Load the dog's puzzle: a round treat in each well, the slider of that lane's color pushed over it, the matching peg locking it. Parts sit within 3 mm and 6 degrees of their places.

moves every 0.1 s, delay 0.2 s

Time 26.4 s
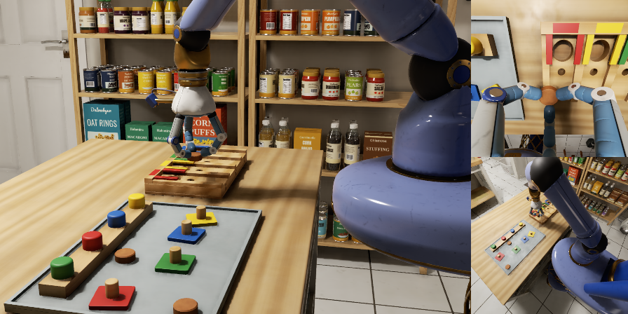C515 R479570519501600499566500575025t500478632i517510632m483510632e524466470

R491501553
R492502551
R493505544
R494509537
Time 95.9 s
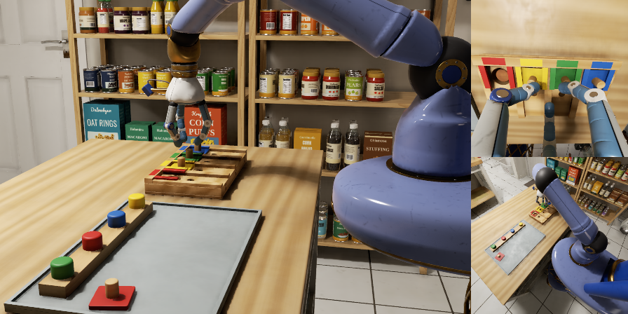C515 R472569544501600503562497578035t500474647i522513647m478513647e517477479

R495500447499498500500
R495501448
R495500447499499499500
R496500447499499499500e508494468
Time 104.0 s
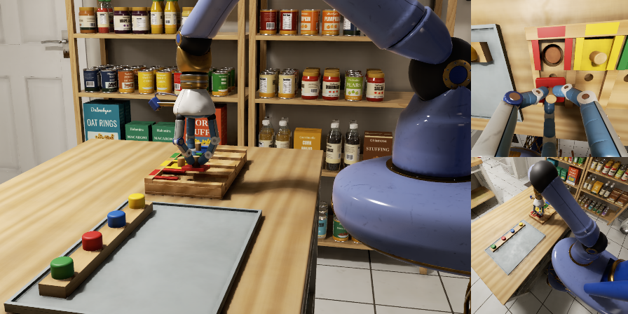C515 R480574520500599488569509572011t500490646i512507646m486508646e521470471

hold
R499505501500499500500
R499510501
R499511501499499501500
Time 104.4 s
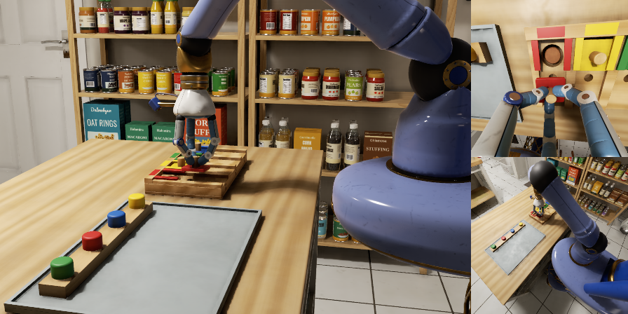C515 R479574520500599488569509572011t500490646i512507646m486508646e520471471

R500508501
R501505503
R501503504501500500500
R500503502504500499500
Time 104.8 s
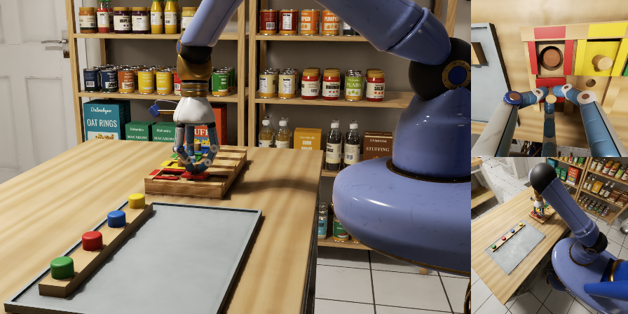C515 R479578521499599487568510572011t500490646i512507646m486508646e519472473

R499504500508500498500
R498504499509500498500t500514493i480493488m521490487
R496503499509500498500
R492502500506500499500
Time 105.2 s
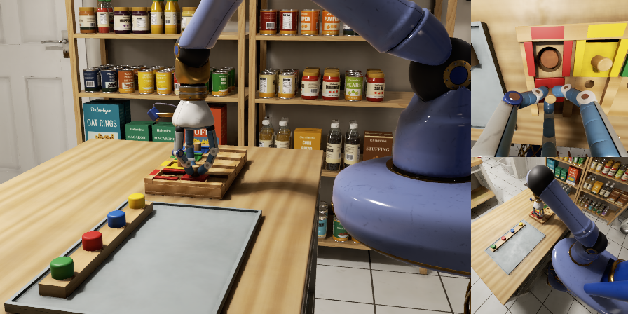C515 R479580521501600495568503573011t500489646i512507646m485507646e518473468

R488501501
R485501502
R482501504
R480501504
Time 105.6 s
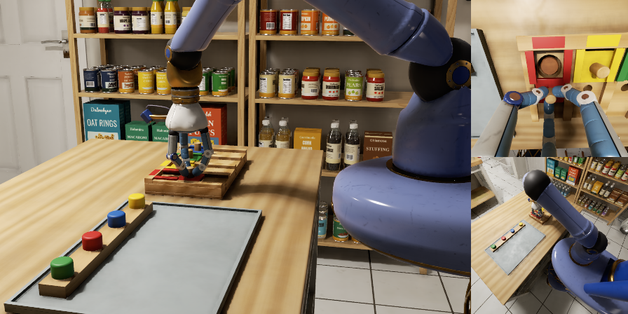C515 R474580521502600501568498573011t500490646i511507646m485507646e516476466

R481500504
R485501503t499513493m522490487
R490501502
R494500502
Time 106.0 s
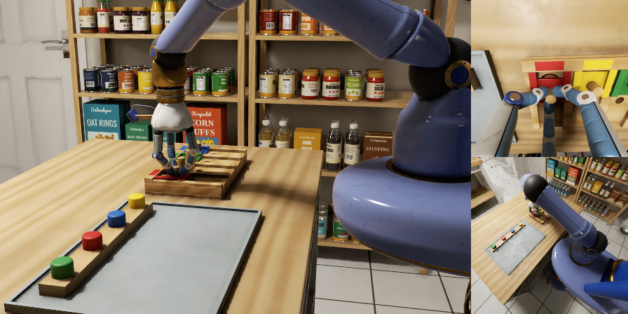C515 R467580523502600501568498573011t500490646i511507646m485508646e514481468

R496500501t499510495i485494492m517493491
Rt500503498i495498497m506497497
Rt500499500i501500500m499500500
R500500501t500499500i501500500m499500500
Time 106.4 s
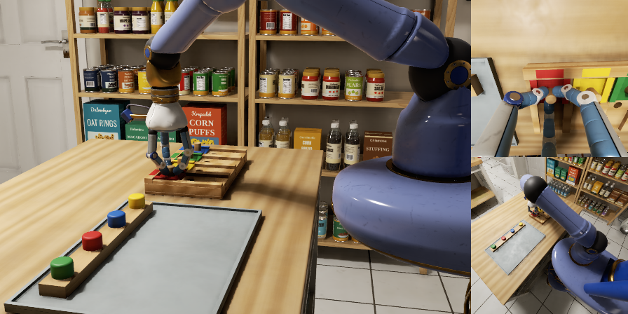C515 R465580523502600501568498573014t500488646i513508646m483508647e513482469

Rt500498500i501501500m499501500
Rt500498500i501501500m499501500
Rt500492500i505503500m496503500
Rt500492500i506503500m495504500
Ri504502500m497503500
Rt500496501m500501500
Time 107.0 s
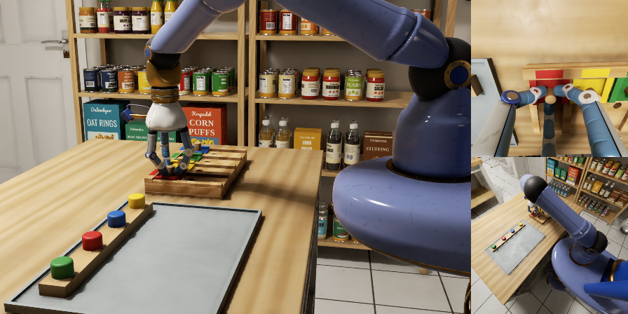C515 R465580523502600501568498573022t500483646i516510646m481510647e513482469

Ri501500501m502499500
Rt500496501
hold
R500494499t500495501
R500484499
R498477491t500493501i506503500m496503500
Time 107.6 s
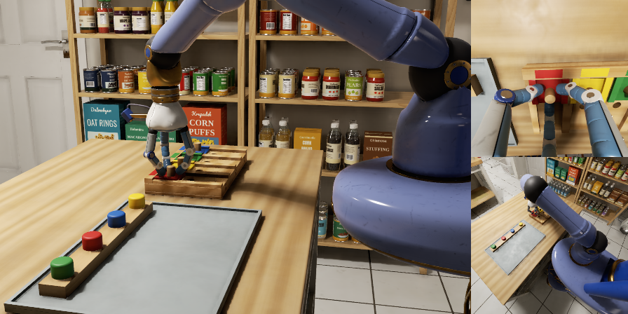C515 R465580523502600501568498573026t500480646i518511647m481511647e513481469

R494476477t500491500i509505500m492505500
R491481462t500493500i508505500e507490473
R489489453500499500500
R488496448
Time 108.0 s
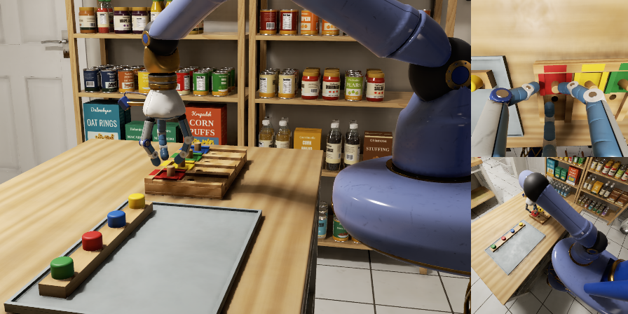C515 R463571516502600501568498573041t500470647i524514647m476514647e517476462

R488499447
R488499447
R488500447499499501500
R488501448
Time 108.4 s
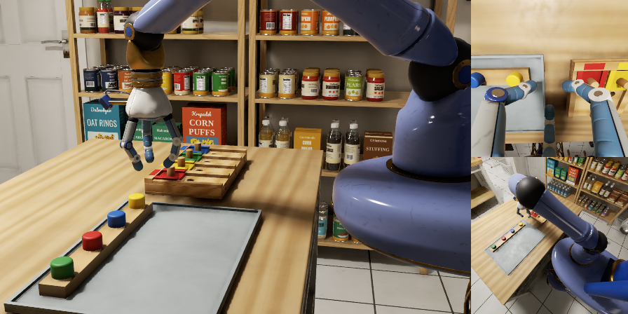C515 R459569494502600501567498574047t500468647i527516647m473516647e519475450

R488501450
R489501455499499500500e504507478
R492502463
R493503471
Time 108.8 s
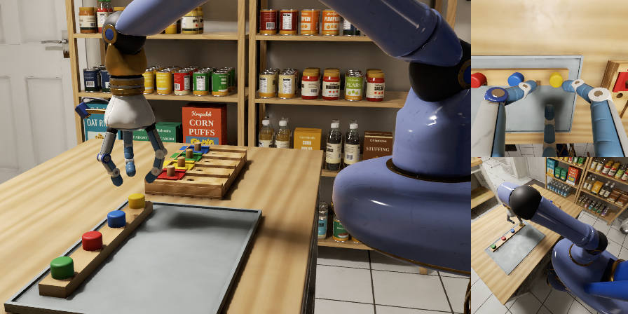C515 R453569472501600500567499574048t500468647i527516647m473516647e521476440

R495502478
R497502485500499501500
R499501493
hold
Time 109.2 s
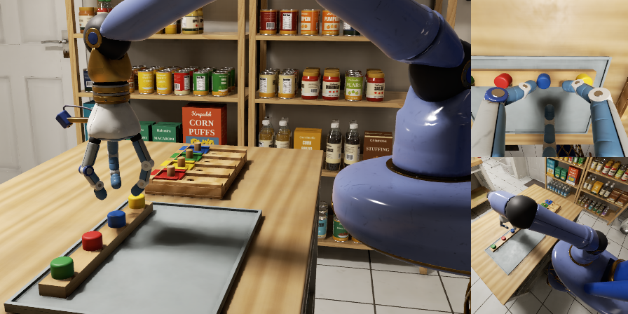C515 R451570460501600500566500575048t500468647i527516647m473516647e522478435

hold
hold
hold
R500510500
R500521500
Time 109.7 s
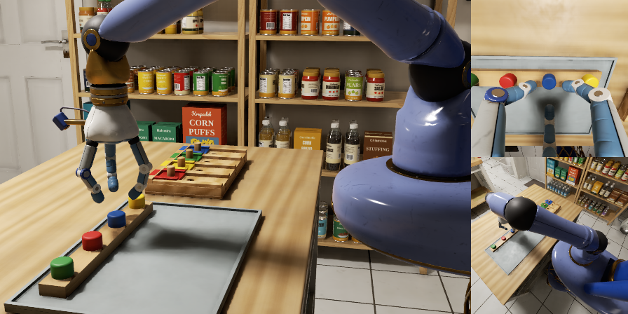C515 R451570459500600500566500575048t500468647i527516647m473516647e522478435

R500523500
R500519500t500504500i497498500m502498500
R500511500t500509500i492495500m507496500
R500505500t500513500i489494500m510494500
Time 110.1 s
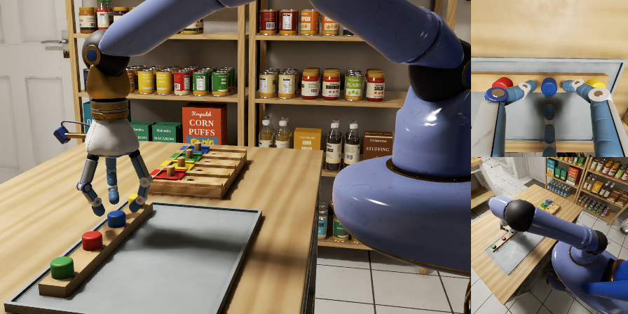C515 R451578459500600500566500575047t500468647i527516647m473516647e520482435

Rt500513500i489493500m511494500
Rt500502499i497498499m503499499
Rt500506496i491495495m508495495
Rt500512493i483491490m516491491
